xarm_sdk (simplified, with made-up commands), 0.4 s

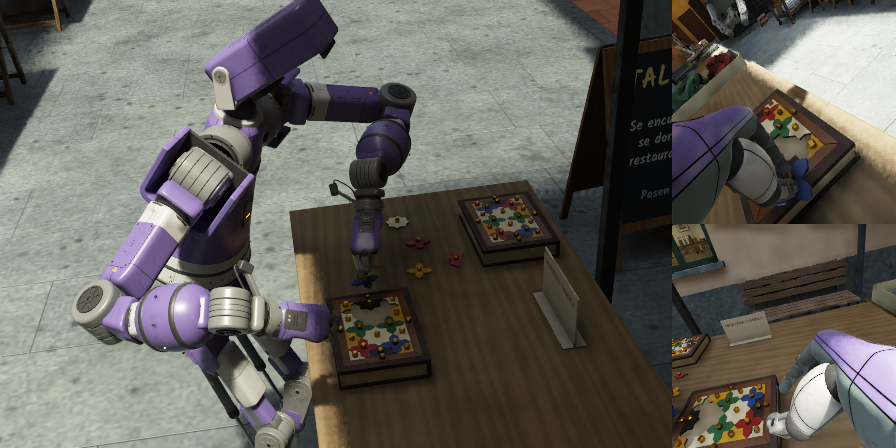R 336 -346 212, -5 71 -71, 100 7 0, 15, tips 15 26 124, 15 68 125, 6 44 74, -10 40 66. L 319 -30 101, 0 0 -100, -19 98 0, 0, tips 15 -37 124, 16 -59 125, 6 -45 63, -10 -43 56. Base. Camera 798 -1457 1135, -30 80 -51, 95 30 -9
right.set_servo_cartesian([335.6, -346.2, 212.2, 180.0, -45.1, 93.7])
right.set_gripper_position(131)
right.move_thumb(15.1, 25.9, 124.4)
right.move_index(15.5, 67.7, 125.4)
right.move_middle(6.5, 43.7, 74.1)
right.move_ring(-10.0, 40.2, 65.7)
left.set_servo_cartesian([318.6, -29.6, 101.5, -179.9, 0.0, -169.1])
left.set_gripper_position(4)
left.move_thumb(15.2, -36.8, 124.1)
left.move_index(15.7, -59.3, 125.0)
left.move_middle(6.1, -45.2, 62.7)
left.move_ring(-10.1, -42.8, 55.6)
base.move(0.0, 0.0, 0.0)

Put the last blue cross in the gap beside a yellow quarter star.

right.set_servo_cartesian([335.3, -346.4, 212.2, 180.0, -45.2, 93.7])
right.set_gripper_position(127)
right.move_thumb(14.8, 25.8, 124.4)
right.move_index(15.3, 68.1, 125.3)
right.move_middle(6.4, 43.8, 74.3)
right.move_ring(-9.9, 40.3, 65.4)
left.set_servo_cartesian([317.3, -81.8, 93.3, -179.8, 0.1, -182.0])
left.set_gripper_position(0)
left.move_thumb(16.0, -45.0, 121.6)
left.move_index(16.5, -52.3, 122.7)
left.move_middle(6.0, -45.3, 62.7)
left.move_ring(-10.1, -42.4, 55.8)
